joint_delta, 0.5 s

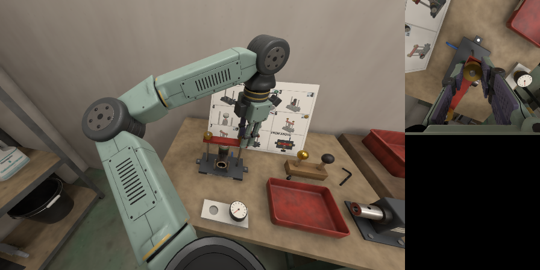R joints -54 108 62 113 61 107 -6, 605 -50 167, 0 0 -100, -88 -47 0, 29. Torso joints 608. Base. Head 11 41. Camera 239 16 486, 74 15 -66, 20 -98 0

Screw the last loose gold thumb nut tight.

R501500500497500503686471 B500500500
